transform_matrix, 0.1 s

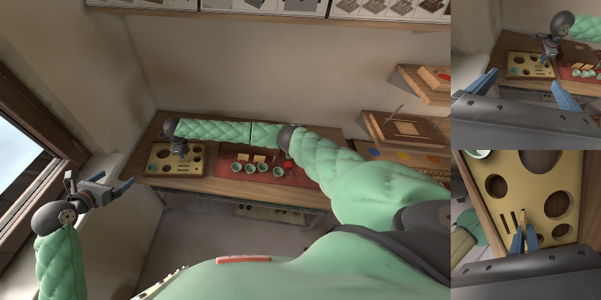R 732 80 90, 0 0 -100, 97 -24 0, 7. L 532 297 286, 78 -37 -50, -43 -90 0, 110. Base. Head -13 52. Camera 134 -14 865, 59 -14 -79, -22 -97 0
right matrix: 0.243 0.970 0.002 0.732 0.970 -0.243 0.003 0.080 0.003 0.002 -1.000 0.090; gripper: 0.007
left matrix: 0.454 -0.434 0.778 0.532 -0.218 -0.901 -0.375 0.297 0.864 0.001 -0.504 0.286; gripper: 0.110
base: 0.000 0.000 0.000
head: -0.226 0.909

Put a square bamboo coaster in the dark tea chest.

right matrix: 0.243 0.970 0.002 0.731 0.970 -0.243 0.003 0.079 0.004 0.002 -1.000 0.085; gripper: 0.005
head: -0.224 0.908
